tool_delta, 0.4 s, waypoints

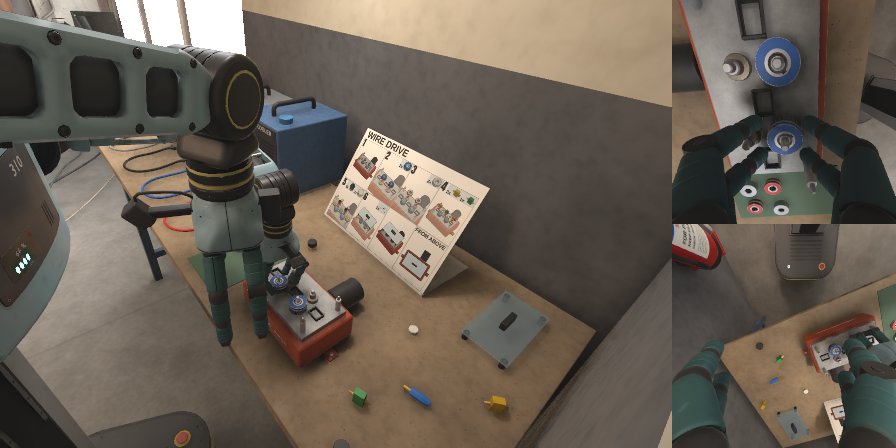R -99 305 291, 0 100 0, -30 0 96, 112, tips 19 -66 131, 19 66 131, -19 66 131, -19 -66 131. L -91 536 531, -1 100 2, -82 0 -57, 36, tips 19 24 131, 19 -28 131, -19 -24 131, -19 24 131. Base. Camera 1456, 3 58 81, 100 -6 0

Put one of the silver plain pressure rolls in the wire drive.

R500500500 L480492439500500499497t500501500i500504500m500500500r500500500
